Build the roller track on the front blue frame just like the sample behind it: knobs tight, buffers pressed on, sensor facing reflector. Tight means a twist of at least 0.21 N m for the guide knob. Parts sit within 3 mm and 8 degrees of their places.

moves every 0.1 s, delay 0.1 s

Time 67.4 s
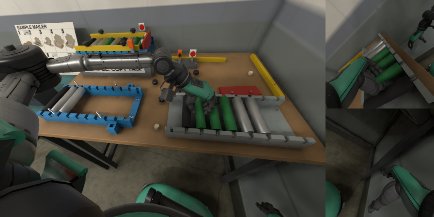C551 R580661236500600500540500592096t515488623i521606624m504606625r487607622l472604602e540574146 L526587317510600500401510513025t515472624i521432625m504432624r487433622l472433610e415535316 E524542

hold
L500501500
L500494500
L501483501
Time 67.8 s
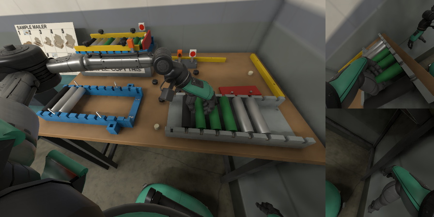C551 R580661236500600500540500592096t515488623i521606624m504606625r487607622l472604602e540574146 L526586317510600500401510513025t515472624i521432625m504432624r487433622l472433610e415535316 E524542

L500469501
L498461500
L492465499500500501500
L484473501500500503500
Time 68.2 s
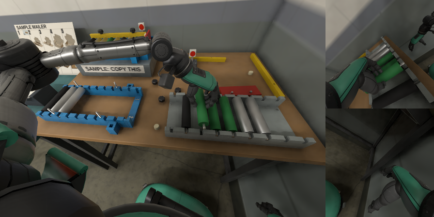C551 R580661236500600500540500592096t515488623i521606624m504606625r487607622l472604602e540574145 L526575317509600500401509513024t516471624i521432625m504432624r487433621l472433610e414532315 E524542

L470483505501500505500
L460491508501500506500e474494484
L456495508501500507500e473495482
L456497508501501507500e475498481
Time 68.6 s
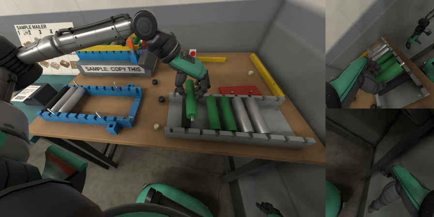C551 R580661236500600500540500592096t515488623i521606624m504606625r487607622l472604602e540574145 L514567319503600501401503513024t516471624i521432625m504432624r487434621l472433610e406529311 E524542

L456498509501501507500t501471488
L456498509501500507500
L454499509501500507500
L454499509501501507500
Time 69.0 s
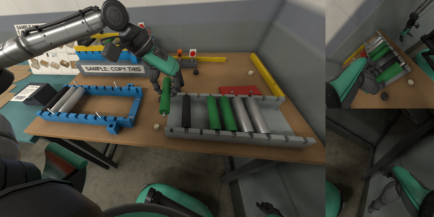C551 R580661236500600500540500592096t515488623i521606624m504606625r487607622l472604602e540574145 L494566323493600503401493514024t516471624i521432625m504432624r487434621l472433610e395529302 E524542

L454500508501501508500
L455501507501501508500
L456500507501500508500
L456500508501500507500
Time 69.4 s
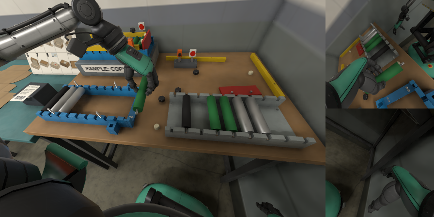C551 R580661236500600500540500592096t515488623i521606624m504606625r487607622l472604602e540574145 L474566326483599505403483515023t516470624i521432625m504432624r487434621l472433610e387530291 E524542

L455501508501501507500t500472489i499517495m501509497
L455501508501501508500
L455500509502500508500
L454500510502500507500
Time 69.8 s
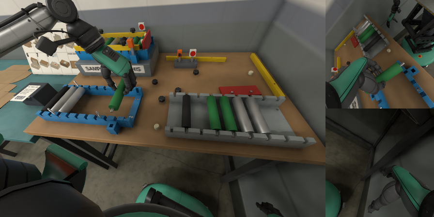C551 R580661236500600500540500592096t515488623i521606624m504606625r487607622l472604602e540574145 L454567329473596507405473515023t516470624i521432625m504432624r487434621l472433610e381531282 E524542

L455500509501500507500e493504484
L456500507501501507500e494505486
L456500507501501508500
L455498507502500508500
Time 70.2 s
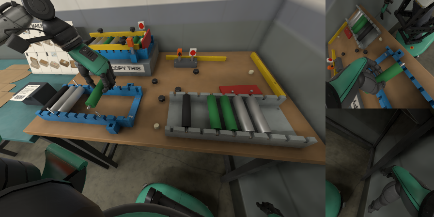C551 R580660235500600500540500592096t515488623i521606624m504606625r487607622l472604602e540573145 L434566333464593509408463514023t515470624i521432625m504432624r487434621l472433610e378531274 E524542

L455499507501500507500
L455500509501501507500
L458505509501501508500t500471488i499518495m500510497r501504499l500502500
L465511507501500507500e498503493
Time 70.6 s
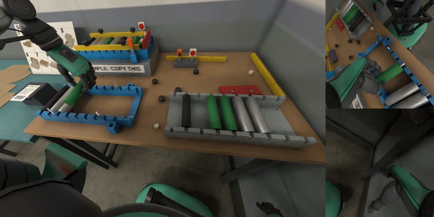C551 R580660236500600500540500592096t515488623i521606624m504606625r487607622l472604602e540574145 L414566337455589511412454514023t515470624i521432625m504432624r487434621l472433610e376532268 E524542

L479517504501500504500
L491520502
L498518500
L501513500
